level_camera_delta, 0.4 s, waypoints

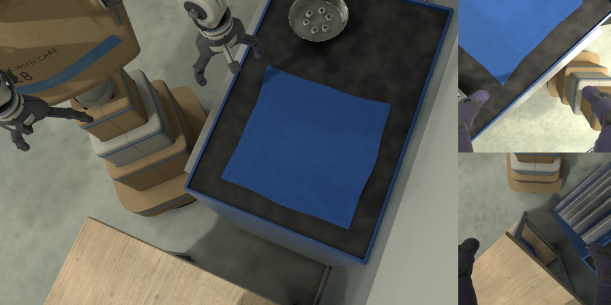R -481 757 273, 0 100 0, 93 0 37, 126, tips 0 -74 146, 0 74 147. L -113 765 401, 1 100 -2, -91 1 -41, 112, tips 0 65 146, 0 -64 147. Camera 1947, -14 95 27, 99 15 0

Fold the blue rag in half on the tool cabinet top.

R501500500 L586515493491478491475t500491500i500516500
